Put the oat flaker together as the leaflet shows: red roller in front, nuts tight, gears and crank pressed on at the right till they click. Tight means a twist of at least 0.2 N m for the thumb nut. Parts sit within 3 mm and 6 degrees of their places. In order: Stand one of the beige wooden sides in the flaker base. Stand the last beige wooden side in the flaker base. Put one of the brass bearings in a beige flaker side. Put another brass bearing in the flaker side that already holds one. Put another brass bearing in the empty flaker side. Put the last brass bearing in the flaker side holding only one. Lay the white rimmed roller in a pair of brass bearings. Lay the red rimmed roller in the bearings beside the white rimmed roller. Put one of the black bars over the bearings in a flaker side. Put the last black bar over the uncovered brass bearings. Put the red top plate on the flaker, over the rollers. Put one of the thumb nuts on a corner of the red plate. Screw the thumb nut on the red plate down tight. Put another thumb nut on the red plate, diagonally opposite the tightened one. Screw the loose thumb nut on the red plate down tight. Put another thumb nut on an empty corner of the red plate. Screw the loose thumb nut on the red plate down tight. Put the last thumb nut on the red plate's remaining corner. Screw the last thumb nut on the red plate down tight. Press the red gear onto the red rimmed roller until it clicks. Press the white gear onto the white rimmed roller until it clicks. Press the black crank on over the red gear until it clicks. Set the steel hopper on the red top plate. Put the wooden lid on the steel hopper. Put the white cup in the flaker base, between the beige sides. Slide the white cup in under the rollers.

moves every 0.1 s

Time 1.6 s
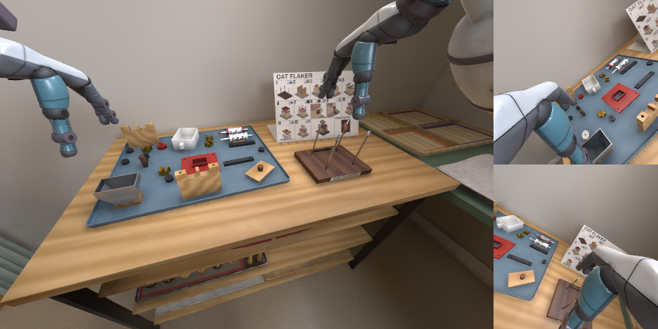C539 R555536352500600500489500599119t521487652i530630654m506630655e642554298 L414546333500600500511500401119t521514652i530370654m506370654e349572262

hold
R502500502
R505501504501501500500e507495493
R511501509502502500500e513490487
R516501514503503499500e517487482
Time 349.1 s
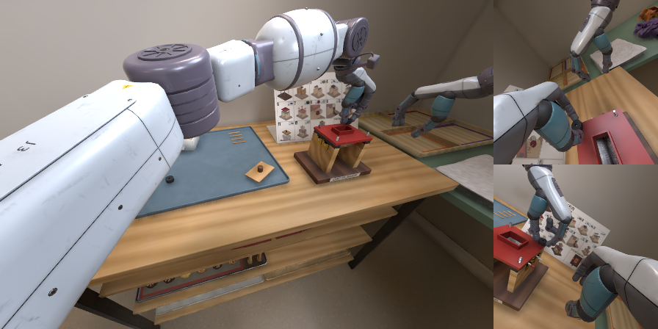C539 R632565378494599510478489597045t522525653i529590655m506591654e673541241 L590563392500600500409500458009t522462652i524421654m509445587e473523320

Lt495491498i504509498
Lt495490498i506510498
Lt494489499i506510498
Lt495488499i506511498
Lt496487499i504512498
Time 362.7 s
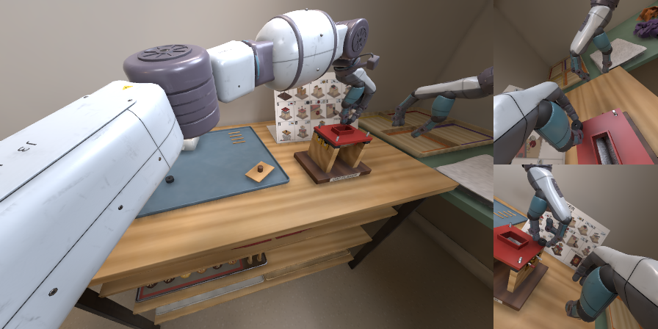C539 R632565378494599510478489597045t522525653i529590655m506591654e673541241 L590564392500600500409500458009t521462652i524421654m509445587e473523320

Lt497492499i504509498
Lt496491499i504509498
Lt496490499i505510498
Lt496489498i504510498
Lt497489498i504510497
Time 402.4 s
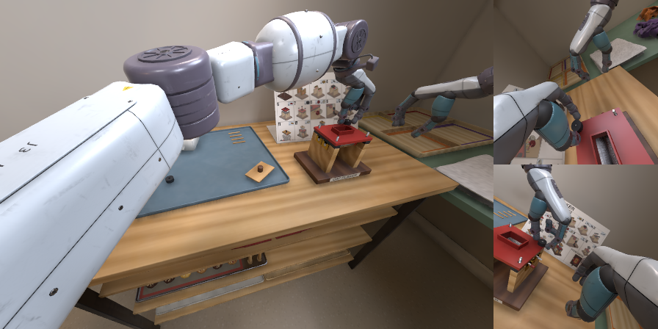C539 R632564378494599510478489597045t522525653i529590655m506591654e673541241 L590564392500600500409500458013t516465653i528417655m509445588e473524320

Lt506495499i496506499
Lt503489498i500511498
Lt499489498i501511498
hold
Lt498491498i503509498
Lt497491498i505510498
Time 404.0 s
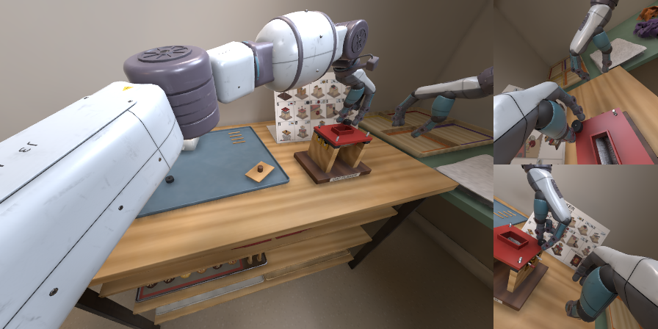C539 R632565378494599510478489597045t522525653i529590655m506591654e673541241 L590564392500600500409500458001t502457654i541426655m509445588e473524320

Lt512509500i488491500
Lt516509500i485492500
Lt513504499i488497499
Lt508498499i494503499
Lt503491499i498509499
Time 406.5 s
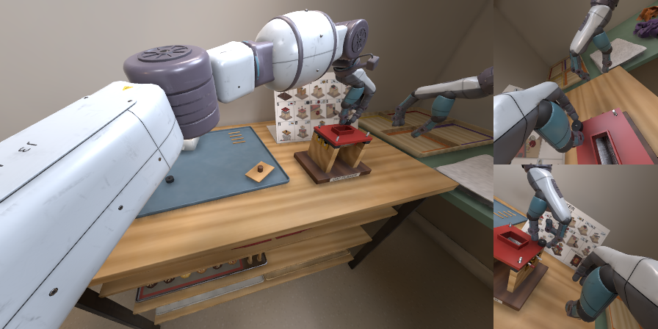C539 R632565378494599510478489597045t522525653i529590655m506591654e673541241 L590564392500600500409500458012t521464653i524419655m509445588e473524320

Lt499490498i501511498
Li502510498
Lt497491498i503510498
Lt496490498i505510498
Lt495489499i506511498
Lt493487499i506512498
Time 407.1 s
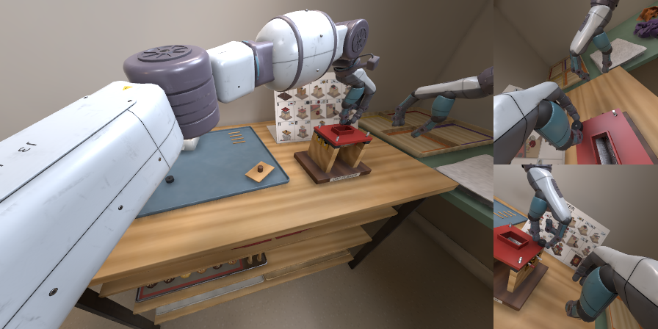C539 R632564378494599510478489597045t522525653i529590655m506591654e673541241 L590564392500600500409500458008t519462654i529422655m509445588e473523320

Lt493486498i505512497
Lt493485498i503512498
Li502511497
L500502503t491494498i503503500
Lt493498499i504500500
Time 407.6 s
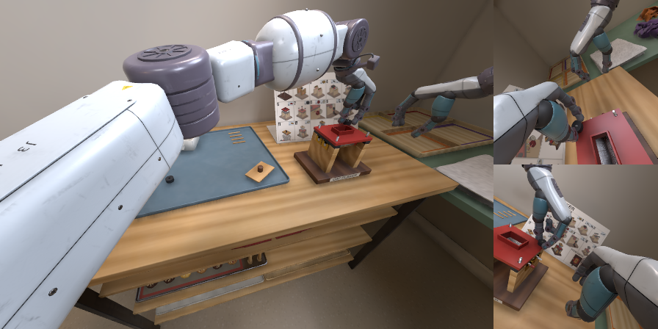C539 R632565378494599510478489597045t522525653i529590655m506591654e673541241 L590564392500600500409500458000t508457654i538428655m509445588e473523320

Lt494500499i505498500
L500500500t499503500i501496500
Lt506507500i494493500
Lt513510500i487491500
Lt516508500i485493500
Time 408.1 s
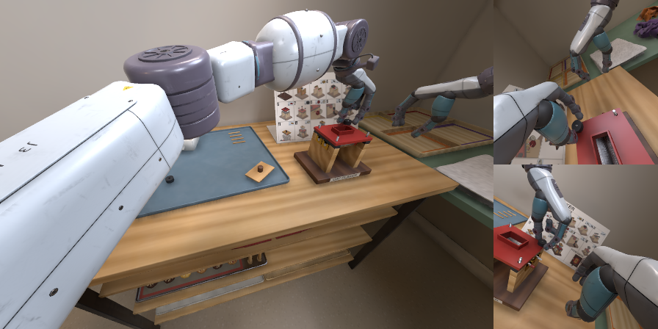C539 R632565378494599510478489597045t522525653i529590655m506591654e673541241 L590564392500600500409500458009t509462654i535420655m509445588e473523320

Lt512504499i489498499
Lt507496499i495505499
Lt503491498i499510498
Lt501489499i500511499
Lt499491498i501510498
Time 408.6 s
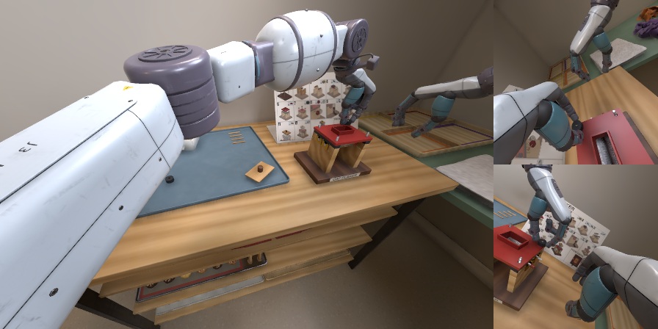C539 R632565378494599510478489597045t522525653i529590655m506591654e673541241 L590564392500600500409500458009t521462653i523420655m509445588e473523320

Lt498491498i503510498
Lt497490498i505510498
Lt495489498i506511497
Lt494488498i506512497
Lt492487498i505513497
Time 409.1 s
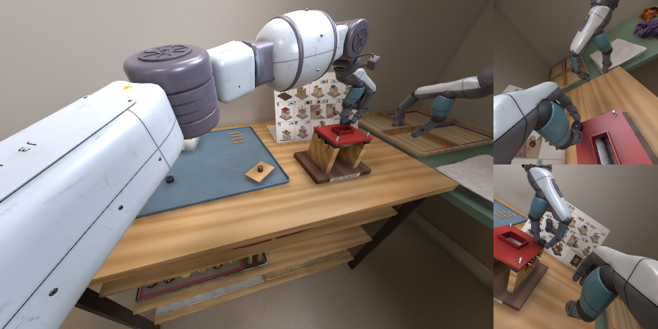C539 R632564378494599510478489597045t522525653i529590655m506591654e673541241 L591564392500600500409500458007t518462654i530423655m509445588e473523321

Lt493486498i504512498
Lt494485498i503511498
Li501510498
Lt490495498i504500500
Lt488497498i505497500
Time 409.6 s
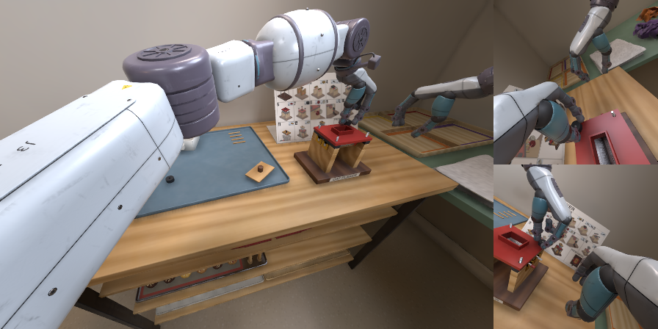C539 R632564378494599510478489597045t522525653i529590655m506591654e673541241 L590564392499600500409499458002t511460655i538430655m509445588e473523321

Lt491498498i503495500
Lt501505499i497493500
Lt511508500i490491500
L500498499t516509500i485492500
Lt514505500i487496500
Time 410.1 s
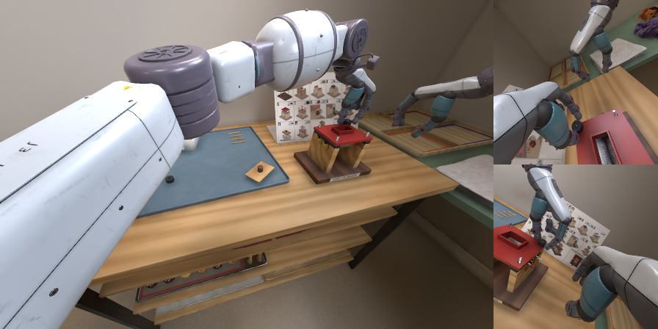C539 R632564378494599510478489597045t522525653i529590655m506591654e673541241 L590564392500600500409500458011t513463654i531419655m509445588e473523320

Lt508499499i492502499
Lt504493499i498508499
Lt502489498i500511498
Lt499491499i501510499
Lt498491498i502509498
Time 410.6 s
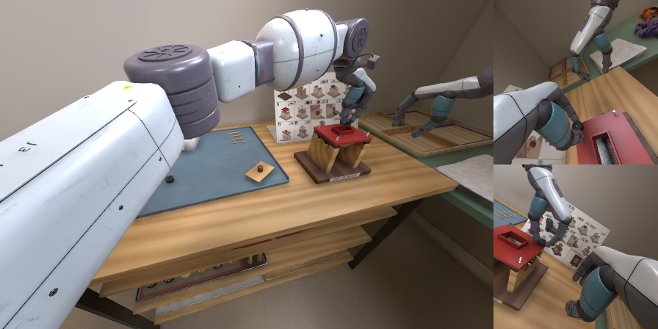C539 R632564378494599510478489597045t522525653i529590655m506591654e673541241 L590564392500600500409500458009t520462653i523421655m509445588e473523320

Lt497491498i504509498
Lt496490498i505510498
Lt495489498i506511498
Lt493488498i506512497
Lt492486498i505513497
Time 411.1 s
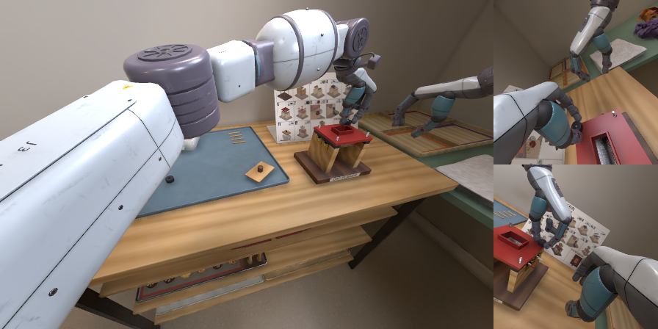C539 R632564378494599510478489597045t522525653i529590655m506591654e673541241 L591564392500600500409500458006t516461654i532425655m509445588e473523321

L499501502t493485498i503512497
Li502510498
Lt491494498i504501500
Lt488497498i505497500
Li505496501
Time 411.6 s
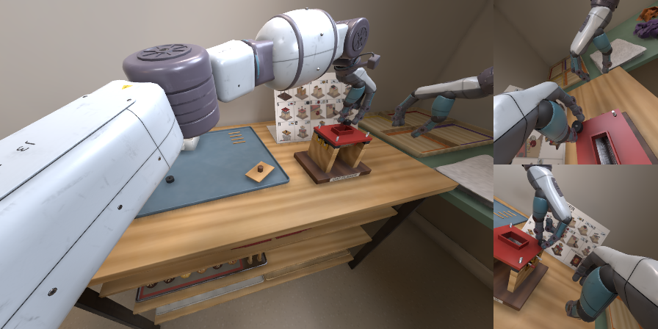C539 R632564378494599510478489597045t522525653i529590655m506591654e673541241 L590564392499600500409500458000t504457654i540428655m509445588e473523320

Lt498503499i500494500
Lt507508500i493492500
Lt514510500i486491500
L500499499t516508500i485493500
Lt511502500i490499500
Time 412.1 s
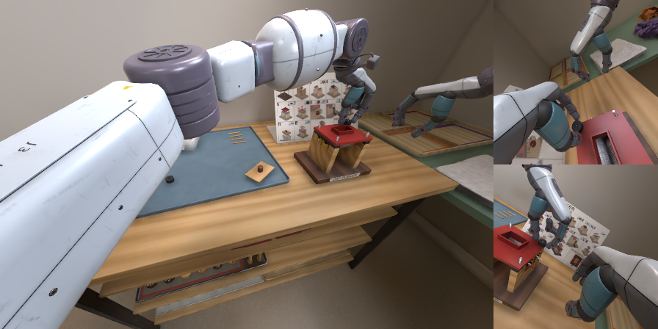C539 R632564378494599510478489597045t522525653i529590655m506591654e673541241 L590564392500600500409500458015t518466654i526417655m509445588e473523320

Lt506495499i496506499
Lt502489498i499511498
Lt500489498i501511498
Lt499491498
Lt497491498i503509498
Lt496491498i504510498
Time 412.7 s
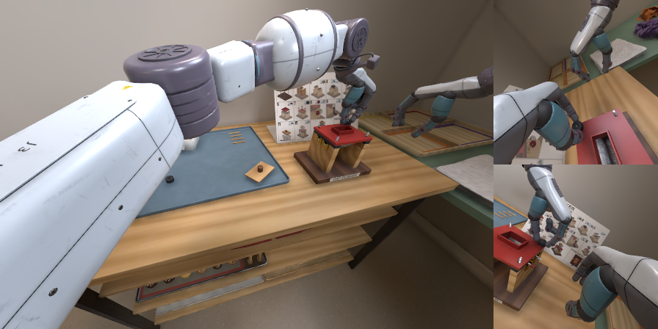C539 R632565378494599510478489597045t522525653i529590655m506591654e673541241 L590564392500600500409500458008t520461653i524421655m509445588e473523320

Lt495490498i506511498
Lt494489499i507512498
Lt493487498i506513497
Lt493486498i504513497
Lt494486498i502511498
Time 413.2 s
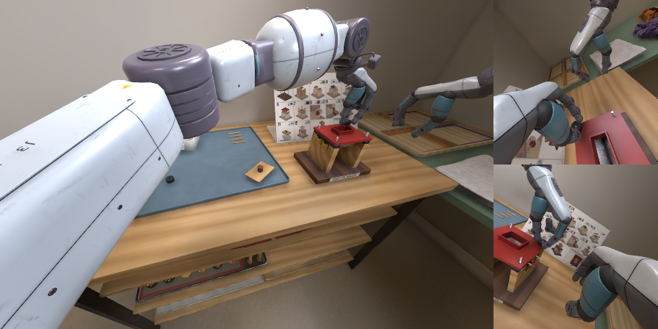C539 R632564378494599510478489597045t522525653i529590655m506591654e673541242 L590563392500600500409500458003t515459655i535428655m509445588e473523321

Lt490494499i503502501
Lt489496498i504499500
Lt489497498i505497500
Lt497501499i503496499
Lt504507500i496492500
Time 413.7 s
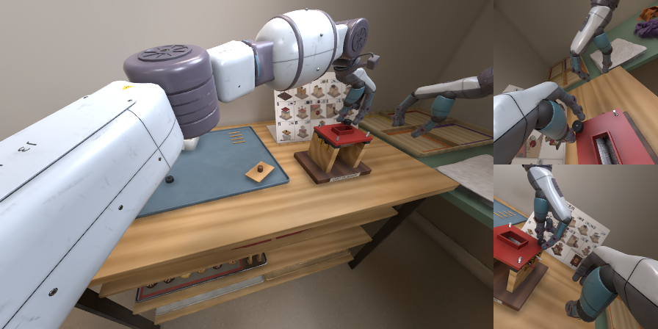C539 R632565378494599510478489597045t522525653i529590655m506591654e673541241 L590564392499600500409500458001t503457653i541426655m509445588e473523320

Lt512509500i488491500
Lt516509500i484492500
Lt513504500i488497500
Lt508498499i494503499
Lt504492499i499509499
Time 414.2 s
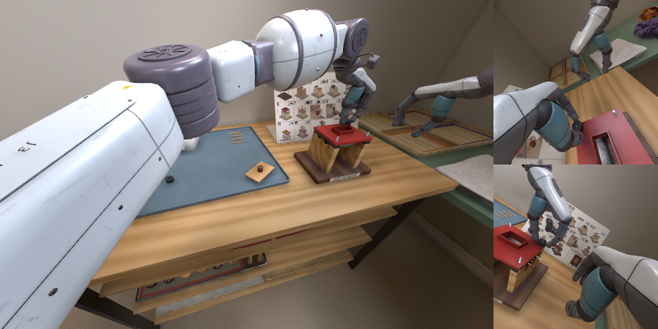C539 R632565378494599510478489597045t522525653i529590655m506591654e673541241 L590564392500600500409500458012t521464653i524419655m509445588e473523320

Lt502489498i500511498
Lt499491498i501510498
Lt498492498i502509498
Lt497491498i504510498
Lt495490498i505510498
Lt494489499i506511498
Lt493488498i507512497
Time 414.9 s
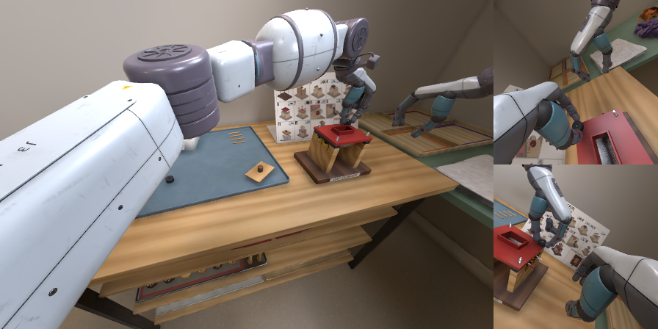C539 R632564378494599510478489597045t522525653i529590655m506591654e673541241 L590564392500600500409500458008t519461654i528421656m509445588e473523320

Lt493487498i506513497
Lt493486498i503512498
Lt495486498i501510498
Lt496490498i501505499
Lt492494498i503500500
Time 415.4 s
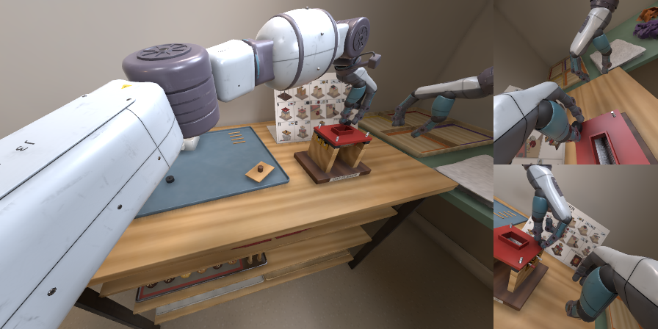C539 R632564378494599510478489597045t522525653i529590655m506591654e673541241 L590563392500600500409500458001t513459656i537430655m509445588e473523321

Lt488497498i504496501
Lt490499498i503495501
Lt501505499i498492500
Lt510509500i490491500
Lt515509500i485491500
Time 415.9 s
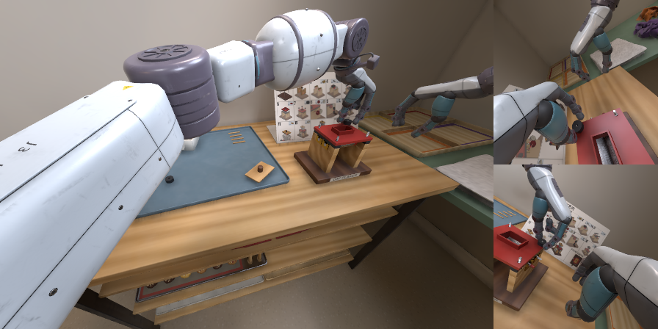C539 R632565378494599510478489597045t522525653i529590655m506591654e673541241 L590564392500600500409500458007t507461654i537422655m509445588e473523320

Lt499500500i501500500
Lt501500500i499500500m500500502
Lt507503499i494499499m500501505
hold
Lt507499500i494503500
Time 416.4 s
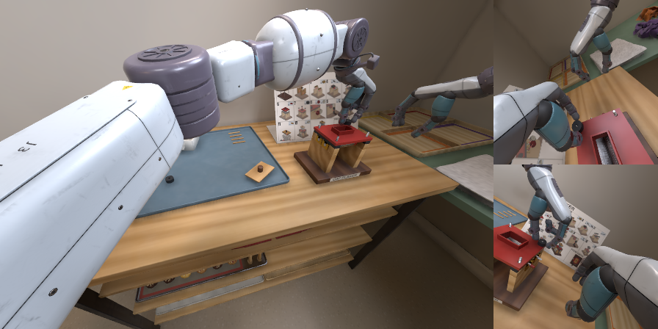C539 R632565378494599510478489597045t522525653i529590655m506591654e673541241 L590564392500600500409500458014t519466653i525417655m509446592e473523320

Lt502501500i497500500
L500501500t501503500i499497500
Li499495500
Li499497500
hold
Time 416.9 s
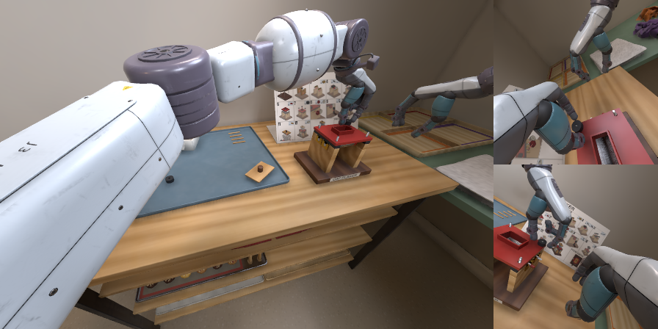C539 R632565378494599510478489597045t522525653i529590655m506591654e673541241 L590564392500600500409500458019t521469653i522415655m509446593e473523320

hold
L500501500
hold
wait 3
L500501501
hold
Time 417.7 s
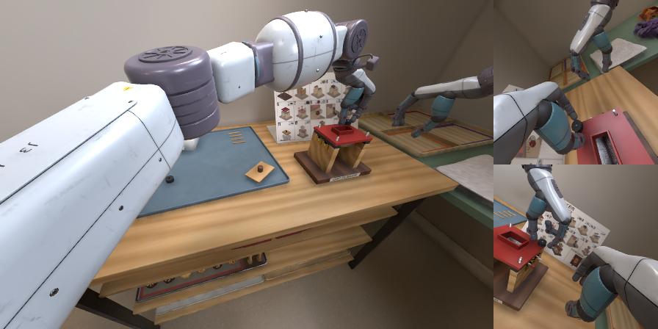C539 R632564378494599510478489597045t522525653i529590655m506591654e673541241 L590564393500600500409500458019t521469653i522415655m509446593e473524320

hold
L500501500
hold
hold
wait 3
L500499500
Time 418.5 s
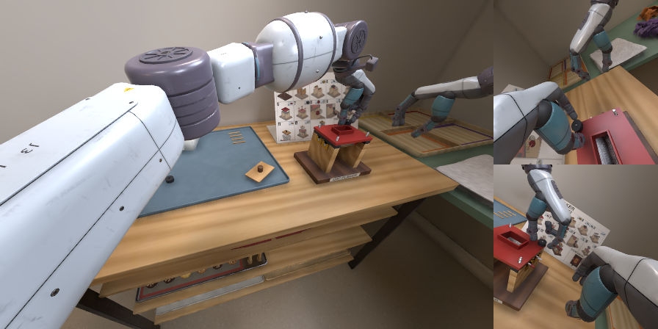C539 R632565378494599510478489597045t522525653i529590655m506591654e673541241 L590565393500600500409500458019t521469653i522414655m509446593e473524320

L500498500
L500497500
hold
L500498499
hold
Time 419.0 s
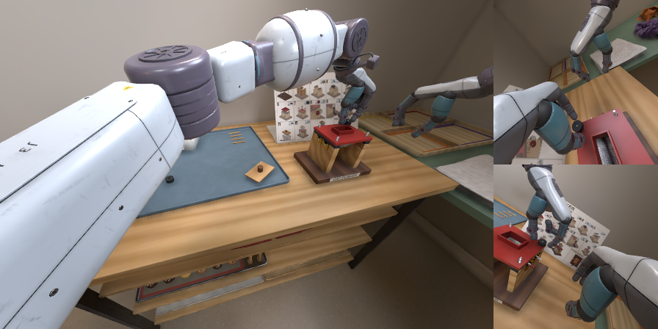C539 R632565378494599510478489597045t522525653i529590655m506591654e673541241 L590564392500600500409500458019t521469653i522414655m509446593e473524320

L500499500
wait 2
Lt500498500i501503500
Lt500494500i501506500
Lt500495500i501506500
Lt500495500i501506500
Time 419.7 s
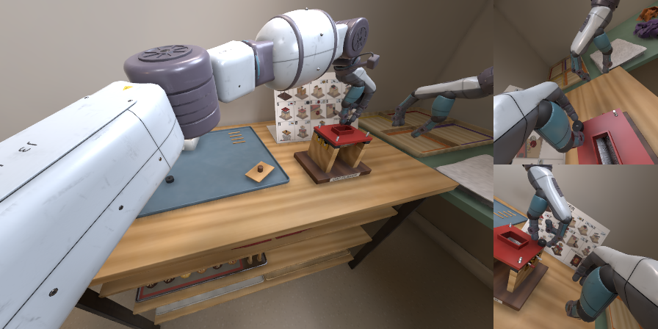C539 R632565378494599510478489597045t522525653i529590655m506591654e673541241 L590564392500600500409500458012t522465653i523419655m509446593e473523320

Lt500496500i500501500
hold
Lt500500499i500504499
Lt500496498i501508498m500500498
Lt501492498i502512497m500501496
Lt501491498i502513497
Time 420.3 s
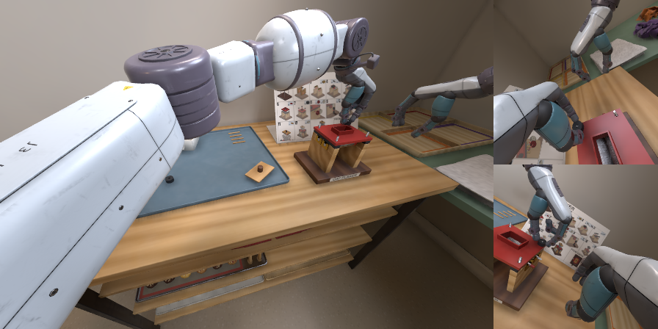C539 R632565378494599510478489597045t522525653i529590655m506591654e673541241 L590564392500600500409500458008t522462653i524422655m509446590e473523320

Lm500500496
Lm500500496
Lm500500496
Lm500500496
L500500500
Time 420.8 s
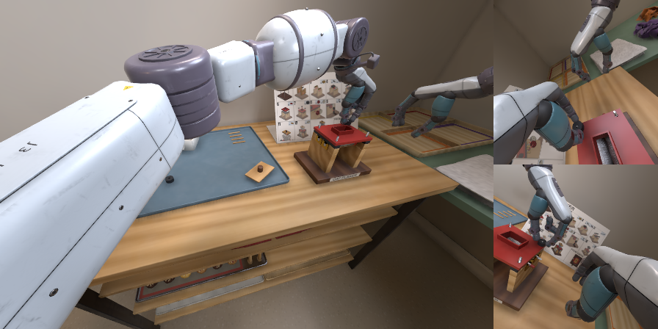C539 R632565378494599510478489597045t522525653i529590655m506591654e673541241 L590564392500600500409500458008t522462653i523422655m509446584e473523320

Lm500500496
hold
hold
Lm500499498
hold
hold
Lm500499499
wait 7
Lt500496499i501506499
Lt500501500i500501500
Li500499500
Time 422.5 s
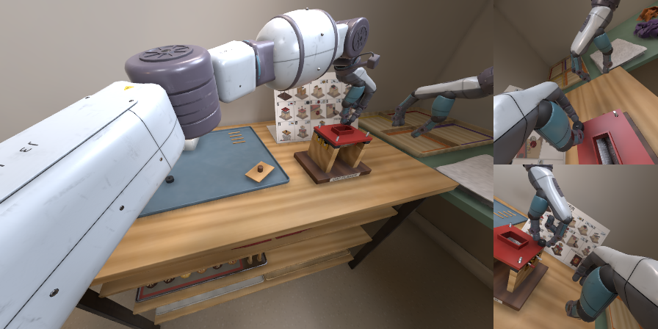C539 R632565378494599510478489597045t522525653i529590655m506591654e673541241 L590563393500600500409500458010t522463653i523421656m509445579e474523320

Lt500501500
Lt500501500i500499500
hold
Lt500503500i499497499
hold
Lt500502500
Lm500501506
